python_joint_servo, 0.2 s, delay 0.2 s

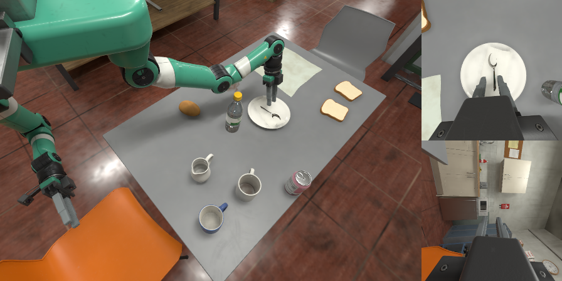R joints -21 -33 143 6 -11 -93, 311 -76 935, 91 37 16, -13 -11 99, 20. L joints 97 53 63 -160 111 117, 19 707 807, 31 9 -95, 42 -91 5, 26. Torso joints 122. Base. Camera 521 226 1516, -48 19 -86, 33 94 2
right.servo_j([-0.364, -0.576, 2.501, 0.112, -0.194, -1.621])
right.gripper.move(0.020)
left.servo_j([1.688, 0.930, 1.094, -2.792, 1.945, 2.038])
left.gripper.move(0.026)
torso.move(0.122)
base.move(0.000, 0.000, 0.000)

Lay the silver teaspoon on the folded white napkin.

right.servo_j([-0.364, -0.576, 2.501, 0.111, -0.195, -1.620])
left.servo_j([1.732, 1.098, 1.161, -2.788, 1.946, 2.045])
